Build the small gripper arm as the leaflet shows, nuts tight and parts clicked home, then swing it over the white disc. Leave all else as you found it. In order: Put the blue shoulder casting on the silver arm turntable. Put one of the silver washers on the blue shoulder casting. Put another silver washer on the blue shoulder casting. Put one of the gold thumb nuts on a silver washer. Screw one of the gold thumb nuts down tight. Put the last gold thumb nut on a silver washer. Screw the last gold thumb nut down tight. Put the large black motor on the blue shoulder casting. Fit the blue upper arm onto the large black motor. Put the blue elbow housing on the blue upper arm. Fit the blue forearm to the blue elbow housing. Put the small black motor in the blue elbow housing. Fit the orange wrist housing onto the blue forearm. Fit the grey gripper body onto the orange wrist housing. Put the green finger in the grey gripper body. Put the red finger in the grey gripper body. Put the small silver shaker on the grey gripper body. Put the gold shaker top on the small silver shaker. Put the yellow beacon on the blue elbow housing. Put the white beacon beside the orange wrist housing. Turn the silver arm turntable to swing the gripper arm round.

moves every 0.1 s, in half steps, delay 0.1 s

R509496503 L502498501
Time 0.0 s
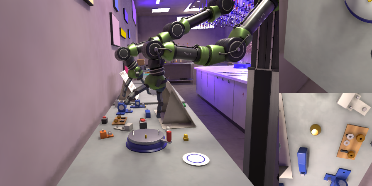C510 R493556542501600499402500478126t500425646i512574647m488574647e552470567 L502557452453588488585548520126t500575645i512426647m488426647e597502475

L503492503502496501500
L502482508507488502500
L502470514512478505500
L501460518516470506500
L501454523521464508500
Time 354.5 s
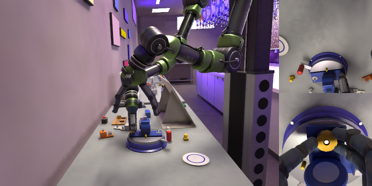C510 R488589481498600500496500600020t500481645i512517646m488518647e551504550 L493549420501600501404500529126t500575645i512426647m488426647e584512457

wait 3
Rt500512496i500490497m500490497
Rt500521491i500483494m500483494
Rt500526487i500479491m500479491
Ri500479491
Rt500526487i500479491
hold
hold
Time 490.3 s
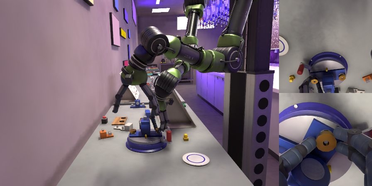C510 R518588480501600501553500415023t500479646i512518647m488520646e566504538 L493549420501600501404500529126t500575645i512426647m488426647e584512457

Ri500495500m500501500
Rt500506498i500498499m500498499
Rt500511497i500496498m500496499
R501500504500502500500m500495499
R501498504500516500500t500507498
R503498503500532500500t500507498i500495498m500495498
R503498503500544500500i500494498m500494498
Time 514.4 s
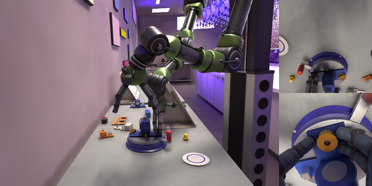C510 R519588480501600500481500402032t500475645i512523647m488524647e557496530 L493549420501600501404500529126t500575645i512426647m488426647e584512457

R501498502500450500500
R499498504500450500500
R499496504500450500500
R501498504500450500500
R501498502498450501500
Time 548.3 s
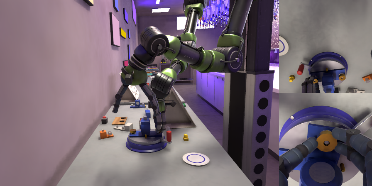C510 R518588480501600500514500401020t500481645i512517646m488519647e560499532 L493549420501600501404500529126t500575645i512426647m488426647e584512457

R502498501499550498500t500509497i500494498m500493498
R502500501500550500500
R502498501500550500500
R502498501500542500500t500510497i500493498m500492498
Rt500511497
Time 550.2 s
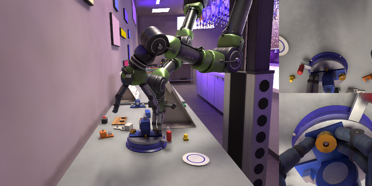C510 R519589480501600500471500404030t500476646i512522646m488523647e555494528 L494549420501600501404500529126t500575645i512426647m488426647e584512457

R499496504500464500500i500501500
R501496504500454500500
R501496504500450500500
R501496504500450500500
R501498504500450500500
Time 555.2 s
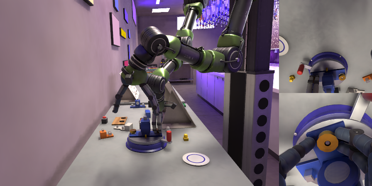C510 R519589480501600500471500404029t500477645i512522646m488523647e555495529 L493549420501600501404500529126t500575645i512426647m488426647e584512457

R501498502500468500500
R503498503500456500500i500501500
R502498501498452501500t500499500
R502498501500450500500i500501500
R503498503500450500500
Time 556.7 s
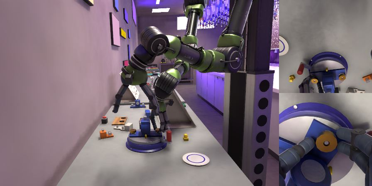C510 R518589480501600501553500415031t500476645i512523646m488523647e566504537 L494549420501600501404500529126t500575645i512426647m488426647e584511457

hold
hold
Rt500504500i500496500m500494499
hold
Rt500504500i500496500
Rt500504500i500496500m500498500
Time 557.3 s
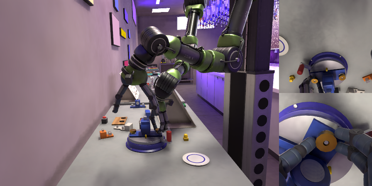C510 R518589480501600501553500415023t500479646i512519646m488520647e566504537 L494549420501600501404500529126t500575645i512426647m488426647e584512457

Rt500499500i500496500m500501500
Rt500499500i500495500
R503498503500508500500t500503499i500499499m500497499
R503500503500524500500t500508498i500496499m500494499
R501498502500538500500
R501498502500546500500t500506498i500497499m500496499
R502498501500550500500t500506498i500496498m500496498
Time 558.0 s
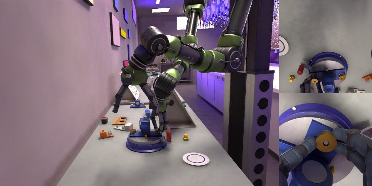C510 R518589480501600501541500409021t500480645i512518647m488518647e564502535 L493549420501600501404500529126t500575645i512426647m488426647e584511457

R502496501500550500500t500507498i500495498m500495498
R502496501500544500500t500508497i500494498m500494498
R502496501500534500500t500509497
R502496501500526500500t500510497i500493498m500493498
R502496501500520500500
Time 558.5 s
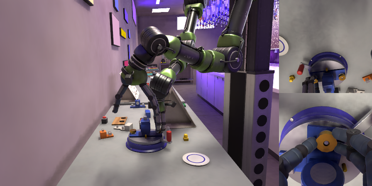C510 R518589480501600501514500401020t500481645i512517646m488518646e560499532 L493549420501600501404500529126t500575645i512426647m488426647e584512457

R502496501500518500500
R501498504500496500500t500510496
hold
hold
hold
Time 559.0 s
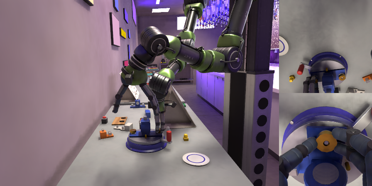C510 R518589480501600501509501400020t500481645i512517646m488518646e560498531 L494549420501600501404500529126t500575645i512426647m488426647e584512457

hold
Rt500513496i500491497m500491497
Rt500521491i500484494m500484494
R502498501500504500500t500526487i500480491m500480491
R502498501500510500500i500479491m500480491
R502498501500514500500t500526487m500479491
R502496501500518500500
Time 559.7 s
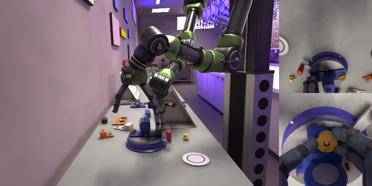C510 R518589480501600501506501400018t500482644i512517646m488517646e559497530 L493549420501600501404500529126t500575645i512426647m488426647e584512457

R502496501500518500500
R501496502500518500500
R501496502500518500500
R501496502500518500500
R501496502501518502500
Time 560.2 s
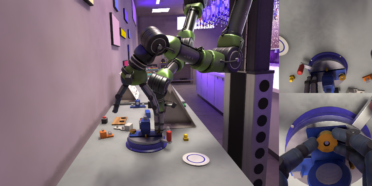C510 R518589480502600501495501400018t500482644i512517646m488517646e558496529 L493549420501600501404500529126t500575645i512426647m488426647e584512457

R502496501499518502500
R502496501498518501500
R501496502500518500500
R501496502500518500500
R501496502500518500500
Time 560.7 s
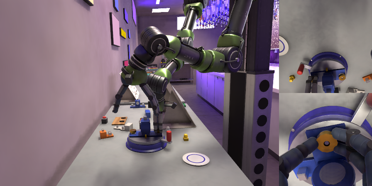C510 R518589480501600500482501402018t500482644i512517646m488517646e556495529 L493549420501600501404500529126t500575645i512426647m488426647e584512457

R502496501500518500500
R502496501500518500500
R501496502500514500500
hold
hold
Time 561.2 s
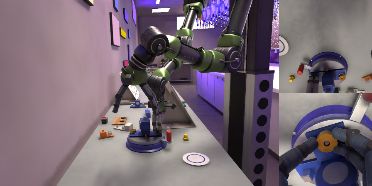C510 R518589480501600500473501404018t500482644i512517646m488517646e555494528 L493549420501600501404500529126t500575645i512426647m488426647e584512457

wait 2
Rt500514495i500490497m500489497
Rt500501500i500499500m500499500
Rt500499500i500501500m500501500
Rt500498500i500503500m500503500
Rt500498499
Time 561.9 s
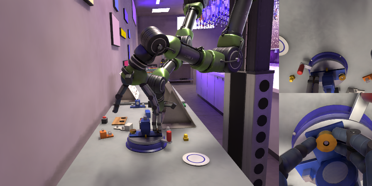C510 R518589480501600500472501404023t500479645i512518646m488519646e555494528 L494549420501600501404500529126t500575645i512426647m488426647e584512457

Ri500502500m500502500
R503498503i500502499
Ri500501500
R503498503500492500500
R503498503500478500500
R503498503500464500500
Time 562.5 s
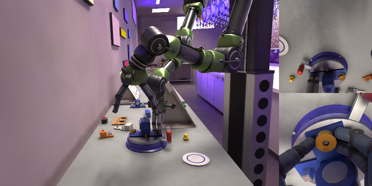C510 R518589480501600500474501403027t500478644i512521646m488521646e555494528 L493549420501600501404500529126t500575645i512426647m488426647e584512457

R503498503500456500500
R501498504500454500500
R501498504500452500500t500500501i500501500m500501500
R501498504500452500500t500499501i500502500m500502500
R502500506500452500500
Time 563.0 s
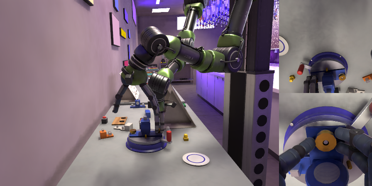C510 R518589480502600501508501400028t500477645i512522646m488522646e559498531 L494549420501600501404500529126t500575645i512426647m488426647e584512457

R501498504501460502500t500499500
Rt500499500
hold
hold
hold
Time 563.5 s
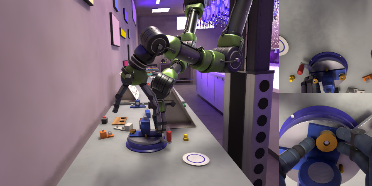C510 R518589480501600501525501403030t500476645i512523646m488523646e562500533 L494549420501600501404500529126t500575645i512426647m488426647e584512457

Rt500503500i500496500m500496500
Rt500504500
Ri500496500m500496500
Rt500501500i500496500m500496500
Rt500499500i500496500m500500501
R503500503498506501500t500505499i500497499m500496499
R503500503498512501500t500516494i500489496m500488496
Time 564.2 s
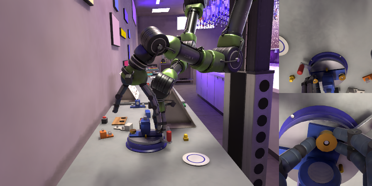C510 R518589480501600501525501403024t500478645i512519647m488519647e562500533 L494549420501600501404500529126t500575645i512426647m488426647e584512457

R503500503500516500500t500526488i500482492m500480491
R501498504500518500500t500527487i500480492m500479491
R501498502500520500500i500480492m500478491
R501496502500520500500t500520491i500485494m500482493
R501496502500520500500t500519492i500486495m500483493
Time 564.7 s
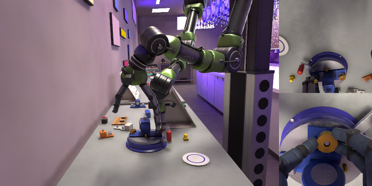C510 R518589480501600501514501401019t500482644i512517646m488518646e561499532 L494549420501600501404500529126t500575645i512426647m488426647e584512457

R501496504500520500500t500521490i500485494m500481492
R503496503500520500500t500524489i500483493m500478491
R501498502500520500500t500525488i500482492m500477490
R501496502500520500500i500482493m500476490
R501496502500520500500i500483493
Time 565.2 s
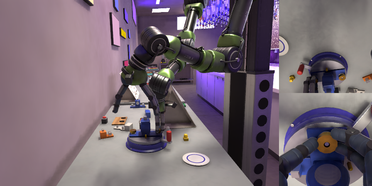C510 R519589480501600501499501400018t500482644i512515645m488519646e559497530 L494549420501600501404500529126t500575645i512426647m488426647e584511457

R501496502500520500500
R501496502500520500500
hold
R499496502
hold
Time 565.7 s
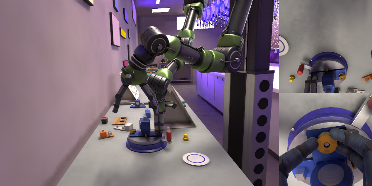C510 R519589480501600501489501401018t500482644i512514645m488519646e557496529 L494549420501600501404500529126t500575645i512426647m488426647e584512457

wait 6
R501498504500500500500
hold
hold
Rt500524489i500485494m500475489
R501498504500500500500
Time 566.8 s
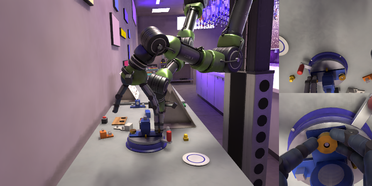C510 R519589480502600501489501401018t500482644i512514645m488519646e557496529 L493549420501600501404500529126t500575645i512426647m488426647e584511457

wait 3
Rt500517493i500490496m500482493
Rt500505498i500497499m500494498
Rt500499500i500501500m500501500
Rt500498500i500502500m500502500
Rt500497500i500503500m500502500
hold
Rm500501500
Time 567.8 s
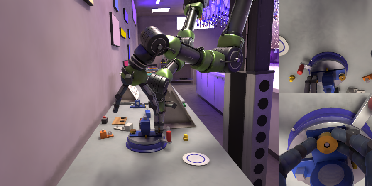C510 R519589480502600501489501401024t500479644i512517646m488523647e557496529 L494549420501600501404500529126t500575645i512426647m488426647e584512457

Rt500501500
hold
R497498503498502501500
R492500502
R493500504500490500500
R497500503500474500500
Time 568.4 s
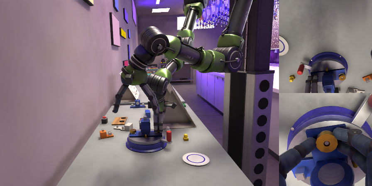C510 R518589480502600500490500401025t500479644i512519646m488523647e557495529 L494549420501600501404500529126t500575645i512426647m488426647e584512457

R499498504501462502500i500499499
R501498504501458502500
R502498506500458500500i500498499
R501498504500458500500
R503500503500458500500i500496499
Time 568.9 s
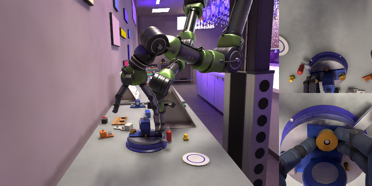C510 R518589480501600501517501402026t500479644i512521646m488523647e560499532 L493549420501600501404500529126t500575645i512426647m488426647e584512457

R503498503500460500500
R503498503500472500500i500495499
Ri500495499
hold
Ri500494499
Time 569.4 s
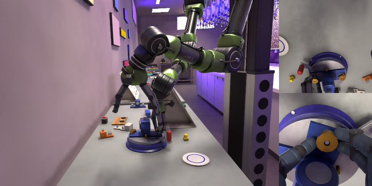C510 R518589480502600501535501406026t500479644i512520646m488523647e563501534 L494549420501600501404500529126t500575645i512426647m488426647e584512457

hold
Rt500498501i500498500m500499500
Rt500502501i500501500m500495500
R505498503i500502500
Rt500503501m500495500
Rt500499500m500498500
Rt500508497i500494499m500494498
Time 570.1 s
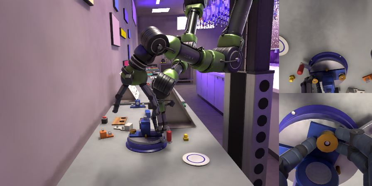C510 R518589480501600501535501406025t500479646i512522646m488519647e563501534 L493549420501600501404500529126t500575645i512426647m488426647e584512457

Rt500514494i500489497m500489496
Rt500516493i500488496m500487495
R502498501t500517493i500488496m500487495
Rt500519492i500486495m500485494
Rt500521490i500484494m500483493
Rt500524488i500482493m500481492
Rt500525488i500481493m500480492
hold
R502496501498506501500
R502496501498512501500
R502496501500516500500
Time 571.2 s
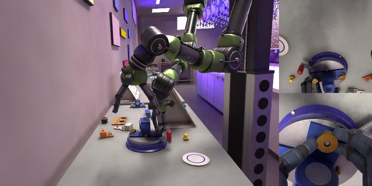C510 R518589480501600501534500406019t500482644i512519645m488518646e563501534 L493549420501600501404500529126t500575645i512426647m488426647e584512457

R502496501501518502500
R502496501500520500500
R502496501500520500500
hold
hold
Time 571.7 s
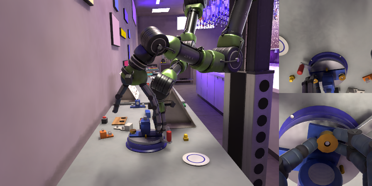C510 R518589480501600501523501403020t500482644i512518645m488518646e561499532 L493549420501600501404500529126t500575645i512426647m488426647e584512457

hold
hold
hold
R502496501501508502500
R502496501501514502500
R502498499500518500500
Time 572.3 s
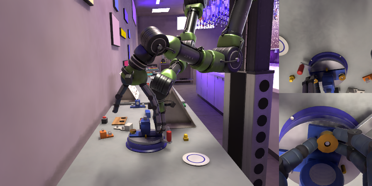C510 R518589480501600501521501402020t500482644i512518645m488518646e561499532 L493549420501600501404500529126t500575645i512426647m488426647e584512457

R502498499500520500500
R502498499498520501500
R501498502499520502500i500483493m500478491
hold
R499496502500508500500
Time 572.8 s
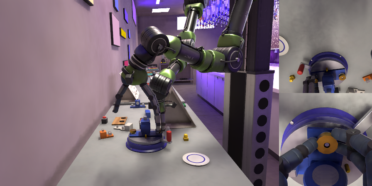C510 R519589480501600500508500400019t500482644i512516645m488519646e560498531 L494549420501600501404500529126t500575645i512426647m488426647e584511457

Ri500485494
hold
hold
R498498501500508500500
R498498501500514500500
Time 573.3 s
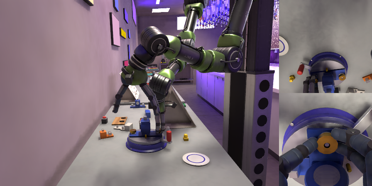C510 R519589480502600501506500400019t500482644i512516645m488519646e559498531 L494549420501600501404500529126t500575645i512426647m488426647e584511457

R498496501500518500500
R498496501501520502500
R498496501501520502500
R498494501501520502500
Ri500488495m500477490
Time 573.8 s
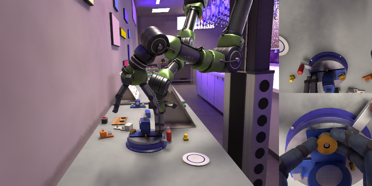C510 R519589480501600501493501400018t500482644i512515645m488519646e557496529 L494549420501600501404500529126t500575645i512426647m488426647e584511457

R496494501498510501500
hold
hold
hold
R496496501500506500500
R496496501500510500500
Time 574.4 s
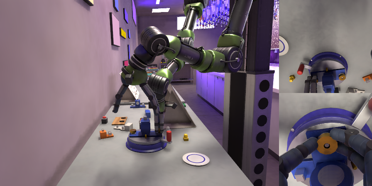C510 R519589480502600500490500401018t500482644i512514645m488520646e557496529 L494549420501600501404500529126t500575645i512426647m488426647e584511457

R494496502501514502500
R494496502501514502500
R494496500499516502500
R492496500498514501500
R492496500498516501500
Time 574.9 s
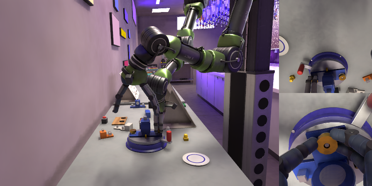C510 R519589480501600501483501402018t500482644i512514645m488520646e556494528 L494549420501600501404500529126t500575645i512426647m488426647e584511457

R492496502500514500500
R492496502501516502500
R492496502501516502500
R492494502499516502500
R492494502498514501500
